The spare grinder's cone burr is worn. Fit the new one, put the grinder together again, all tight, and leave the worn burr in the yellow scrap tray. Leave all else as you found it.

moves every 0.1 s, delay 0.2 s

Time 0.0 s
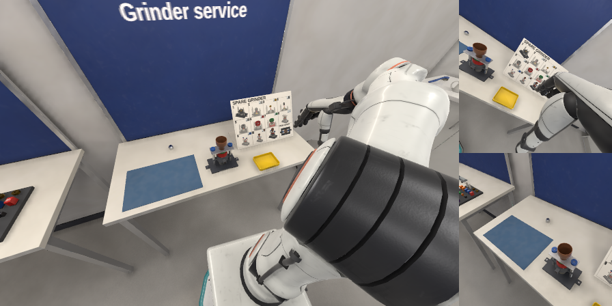C546 R582599374500600500475499597136t521485675i530648677m506649678r482650673l460647646e528531265

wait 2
Ri501500500m501500500r500485502l500497502
Ri503500500m502500500r501441491l502469509
Ri503500500m503500500r502417458l509424494
Rr503432425l510415454
Rr502470436l506448436
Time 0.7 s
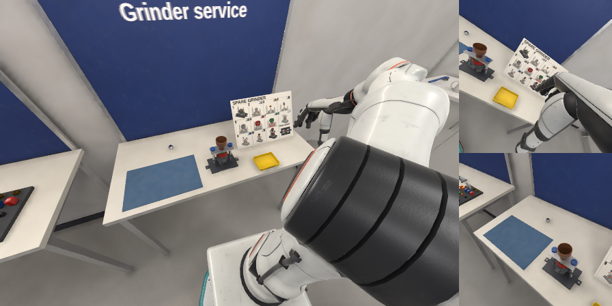C546 R582599374499600500475499597136t521485675i532648677m507649678r483605669l462625654e528531265

Rl501487452
Rr501500492l500501482
Rt500501500i501499500m500499500r501500497l501500497
R495500501l501500497
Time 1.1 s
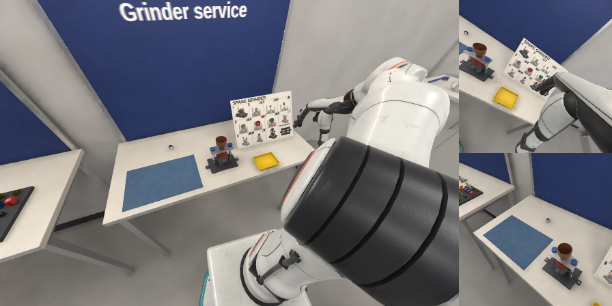C546 R582599374500600501475499597136t521484675i533648677m509649678r485557597l469554593e528531265

R489501503t500503501i500498501m500497500l501500497
R480503505
R472503507t500503501i500497501m500499500l500501498
R466504509
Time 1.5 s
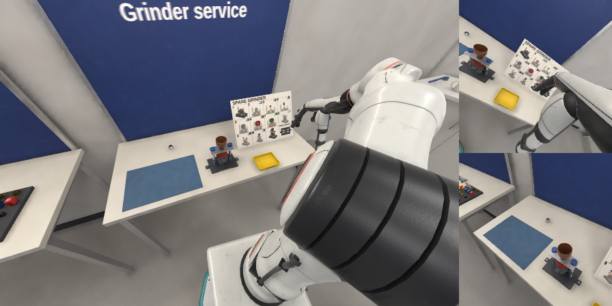C546 R578600375499600500475500597136t521486676i534647677m509647678r486557594l470554587e527531265

R461505510t500513503i500495501m500494500r500501498l500501497
R459506511t500503500i500499500m500497500r500501500l501500499
R457504512t500502499i500497499m500495500
R458505512t500499498i500498499m500495500
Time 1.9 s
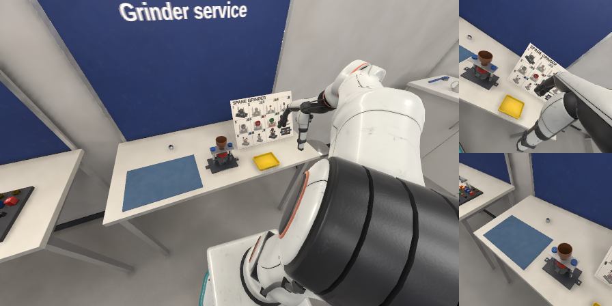C546 R563602379500600500475500597127t521495678i534642679m509643678r486557593l470555584e525531260

R457505512t500503500i500497500
R458506511t500505500i500495500m500495500
R458506510i500495500m500495500
R458507509t500504500i500496500m500495500
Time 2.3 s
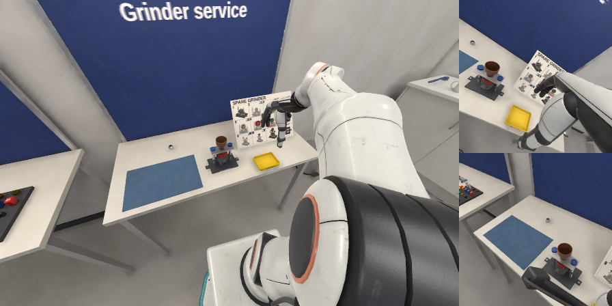C546 R547604384500600500475500597122t522495676i533639678m509638678r486557594l470555584e527532256

R457507509t500503500i500499500m500498500
R457507509t500517501i500492501m500493500r499500498l500501498
R457506509t500502500i500498500m500497500r499500500l500500501
R459506509t500503500i500497500m500495500l500500501
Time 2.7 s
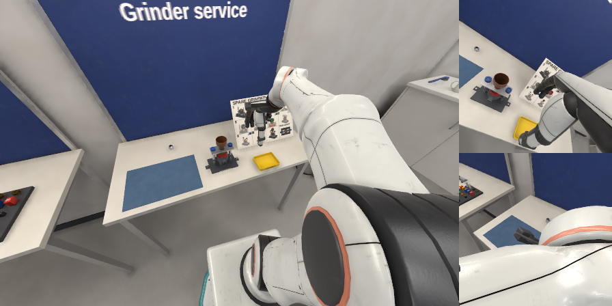C546 R526607388500600500475500597111t522501677i533634678m509633678r486557594l470555584e529532256

R460506510i500498499m500496500
R460507511t500502500m500495500
R459507511t500503500i500496500m500495500
R462506510i500494500m500495500
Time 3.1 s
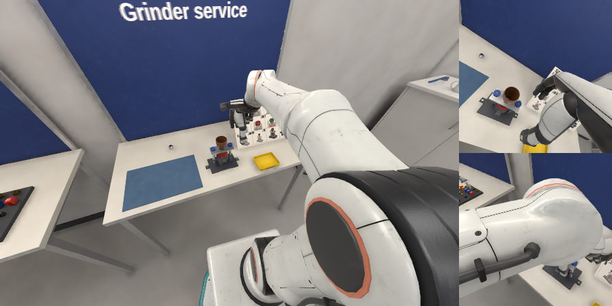C546 R508610393500600500475500597098t522507677i533628678m509626678r486557594l470555585e532531260

R467505509t500503500
R475504507t500503500i500495500
R482503505
R490501502t500506500i500496500m500496500l500500499
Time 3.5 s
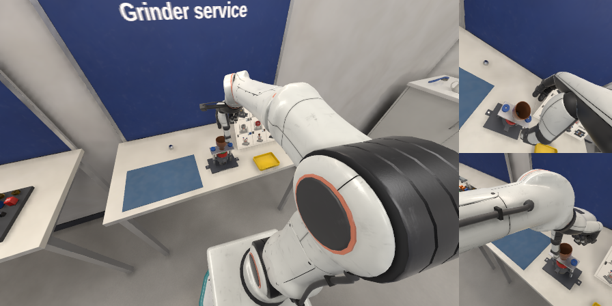C546 R493613397500600500475500597090t522510677i533622678m508621678r486557594l470555585e532531267

Rt500516499i500491500m500490499r500500496l500501497
Rt500500499i501500500m501500500r501500500l501500500
Rt500495500i500503500r500500501l501500501
Ri500505500
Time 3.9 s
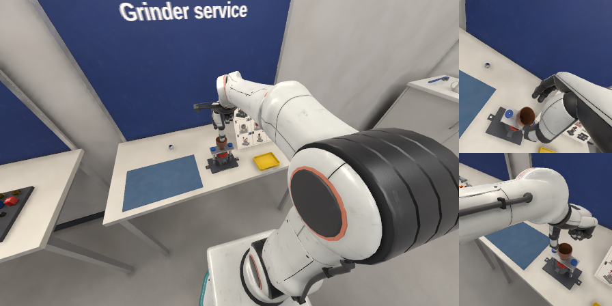C546 R489614398500600500475500597071t522521677i533615678m508614677r486557591l469556583e531531270

Rm500502500
hold
R501499499
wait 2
R501501500m500499500
R503508500t500504500i500498500m500498500
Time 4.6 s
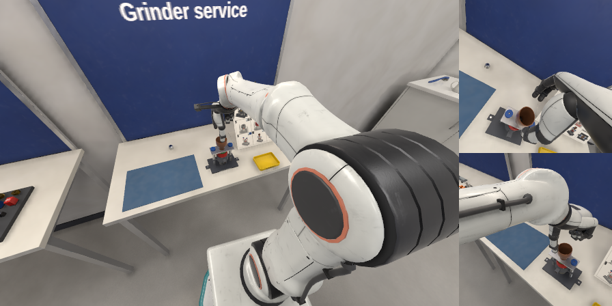C546 R489613398499600500475499597085t522513677i533619678m509620678r486557593l470556584e531531270

R504516499t500514499i500493500m500494499r500500497l500500498
R503520499t500501500i500499500m500499500r500500501l500499500
R502520499t500513499i500492500m500492499r500500498l500500498
R502520499t500496500i501500500m500499501r500500502l501500501
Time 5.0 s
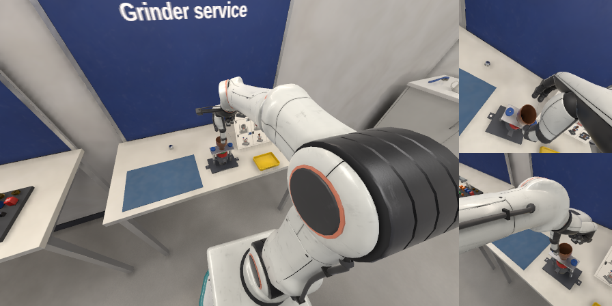C546 R490618398499600500475500597073t522521677i533615678m509616677r486557592l470556583e531531270

R501519499i500501500r500500501
R501512499i500503500
hold
hold
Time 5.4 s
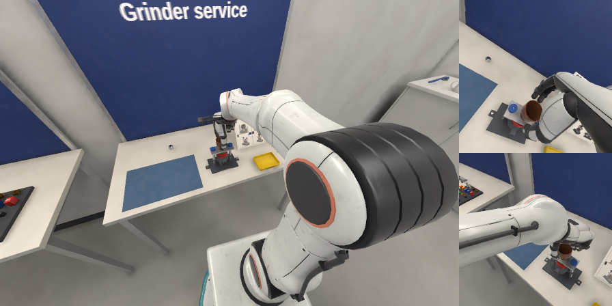C546 R490627398499600500475500597074t521519676i534615678m509614678r486557594l470555584e530531272

hold
Rt500504500i500497500m500497500
Rt500506500i500495500m500494500
Rt500506500i500495500
Rt500504500i500495500m500494500
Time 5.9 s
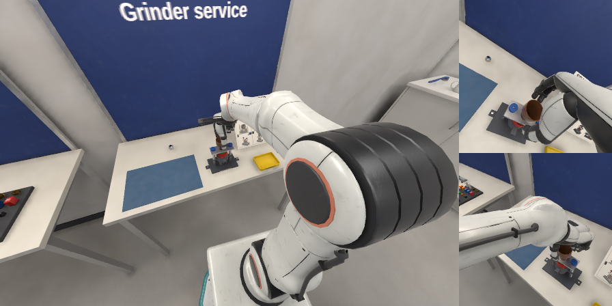C546 R490627398499600500475499597076t521518677i534615678m509614678r486557594l470555584e530531272

Rt500504500i500495500m500494500
Ri500495500m500494500
Rt500504500i500495500m500494500
Rt500504500i500495500m500494500
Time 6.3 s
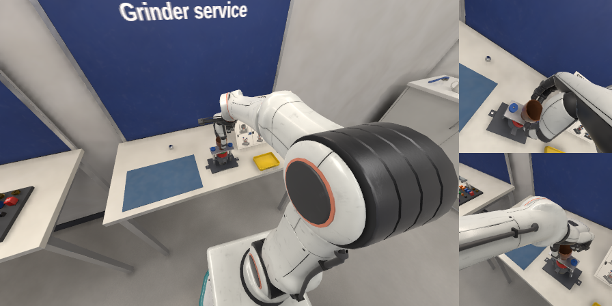C546 R490627398499600500475499597060t522525677i534608678m509606678r486557594l470555584e530531272

Rt500504500i500495500m500498500
Rt500499500i500494500m500500499
Rt500501500i500499500m500498499
Rt500508499i499497499m500494499r500500499l500500499
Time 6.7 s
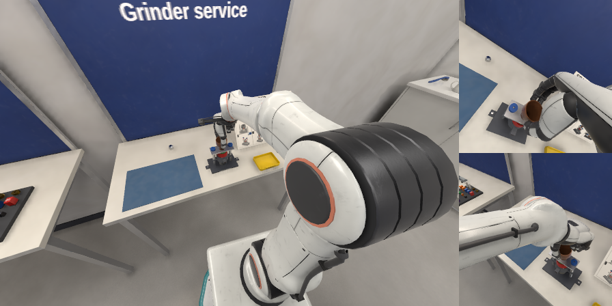C546 R490627398499600500475499597052t522527677i534601678m509601679r486557594l470555584e530531272

Rt501517497i499495498m499492498r500500496l500500496
Rt501521496i499492498m499490497l501500496
Rr500500496l501501496
Ri499491499m500489497r500500496l501501496
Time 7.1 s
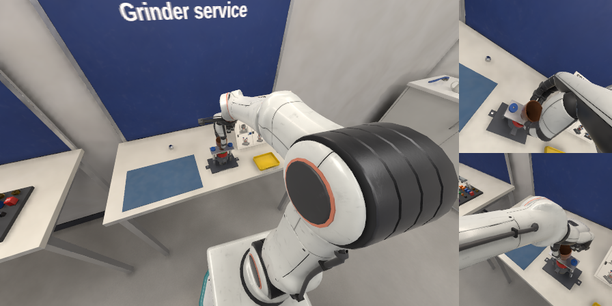C546 R490627398499600500475499597050t522528677i533600678m509600678r486557592l470555583e530531272

R500498500r500501496
R500496500i499491498r500501496l500501497
R500495500r500501496l500501497
R501495500
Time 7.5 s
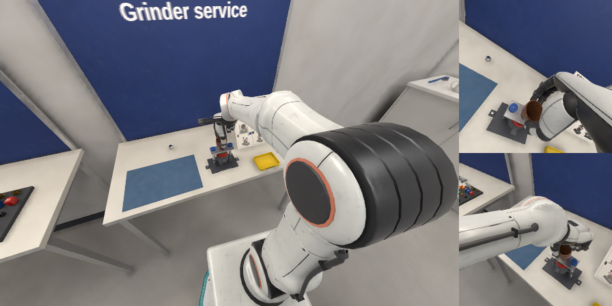C546 R490627398499600500475499597049t522529676i533599678m509600678r486557586l470557578e530531272

Rr500501496l500501497
hold
hold
R500497499r499502499l500501499
